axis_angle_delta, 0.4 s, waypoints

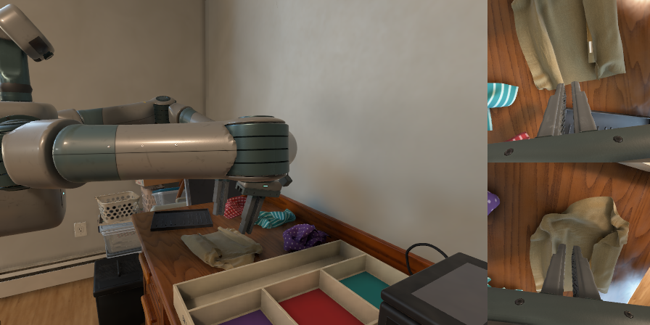R 583 -209 74, -20 18 -96, -98 1 21, 11. L 577 -42 76, -20 -15 -97, -98 0 21, 11. Base. Camera 158 -876 423, 52 84 -18, 85 -52 2

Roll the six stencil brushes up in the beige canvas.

right position: 1.5 -0.3 1.1; rotation: -0.04 -1.00 0.01 11.9
left position: 1.2 0.0 1.1; rotation: 0.06 -1.00 0.00 11.7
